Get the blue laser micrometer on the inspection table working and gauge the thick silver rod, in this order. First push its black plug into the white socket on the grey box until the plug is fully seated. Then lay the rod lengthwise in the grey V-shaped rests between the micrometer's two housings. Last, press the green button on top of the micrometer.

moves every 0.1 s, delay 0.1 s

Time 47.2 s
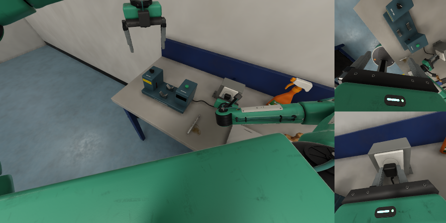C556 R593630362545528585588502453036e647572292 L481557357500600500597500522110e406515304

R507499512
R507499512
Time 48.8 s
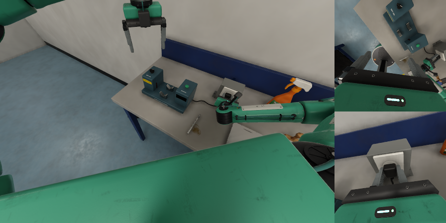C556 R594630364546528584588501452035e647572292 L481557357500600500597500522110e406515304

R506499509500503499500
R508499512500503499500
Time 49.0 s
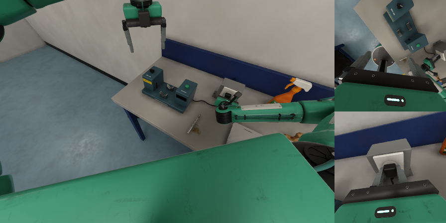C556 R594630365547528584587501451035e647572293 L481557357500600500597500522110e406515304

R510499515
R510499516
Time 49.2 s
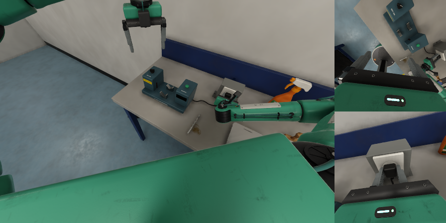C556 R595630366549529582586500449035e647572294 L481557358500600500597500522110e407515305

R509499514
hold
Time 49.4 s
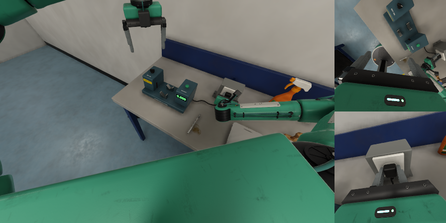C556 R596630367549529582586500448035e647572295 L481557358500600500597500522110e407516305

hold
R507498510
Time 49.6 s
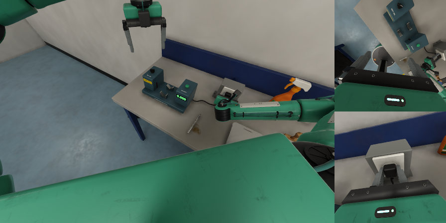C556 R596630367550530582585500448035e647572295 L481557358500600500597500522110e407516305

R504498506e500497501
R502498502e499497502
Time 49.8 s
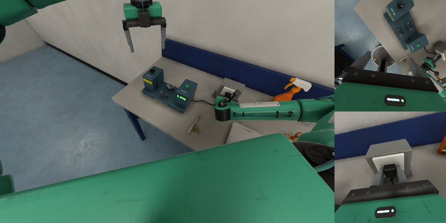C556 R596630367550530582585500448035e647572295 L481557358500600500597500522110e407516305

R500498499
R500498498
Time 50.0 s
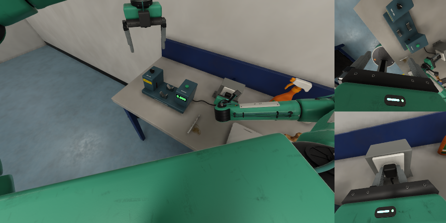C556 R595630366550529582585500448035e646572294 L481558358500600500597500522110e406516304

hold
hold
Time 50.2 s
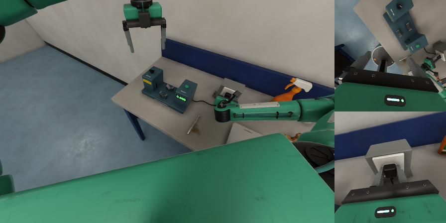C556 R595630365550529582585500448035e646572294 L481558357500600500597500522110e406516304

R499498498
R499498498501499499530
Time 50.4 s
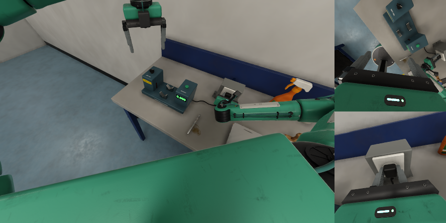C556 R595630365550529582586500448035e646572294 L481558357500600500597500522110e406515304

hold
hold
